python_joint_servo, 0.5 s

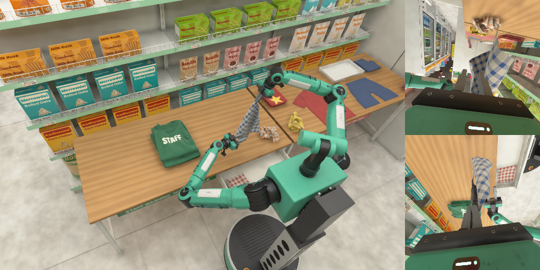R joints 115 34 -91 91 113 -83 -32, 614 -95 1262, 13 31 -94, -99 1 -14, 2. L joints 45 41 -59 107 127 -34 -69, 544 5 1022, 7 -99 -10, 100 7 0, 28. Torso joints 670. Base. Camera -292 762 2359, 56 -30 -77, -43 -90 4
right.servo_j([2.003, 0.599, -1.582, 1.594, 1.979, -1.449, -0.550])
right.gripper.move(0.002)
left.servo_j([0.779, 0.721, -1.032, 1.860, 2.223, -0.594, -1.210])
left.gripper.move(0.028)
torso.move(0.670)
base.move(0.000, 0.000, 0.000)

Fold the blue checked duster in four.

right.servo_j([2.003, 0.599, -1.582, 1.594, 1.979, -1.449, -0.551])
right.gripper.move(0.000)
left.servo_j([0.814, 0.694, -1.075, 1.853, 2.213, -0.559, -1.193])
